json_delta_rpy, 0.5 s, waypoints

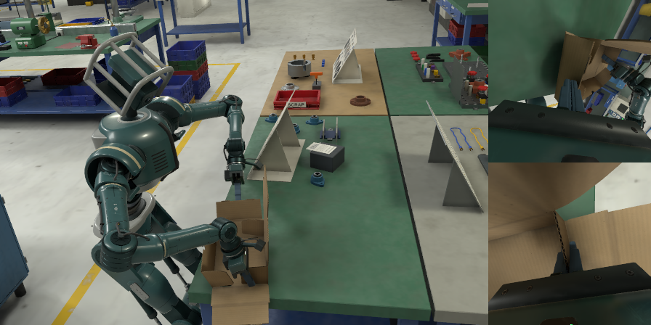R 459 -280 17, 29 8 -95, 21 -98 -2, 2. L 355 37 100, 15 -70 -70, 14 -68 72, 0. Base. Camera 748 -1329 986, -23 86 -46, 97 21 -8

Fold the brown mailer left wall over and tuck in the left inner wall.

{"right": {"position": {"x": -0.7, "y": -1.0, "z": -7.1}, "rotation": {"roll": -1.0, "pitch": -0.4, "yaw": -0.2}, "grip": 0.00}, "left": {"position": {"x": 2.1, "y": -6.7, "z": -6.3}, "rotation": {"roll": -7.1, "pitch": -1.4, "yaw": 0.1}, "grip": 0.20}, "base": {"forward": 0.0, "left": 0.1, "turn_left": 0.0}}
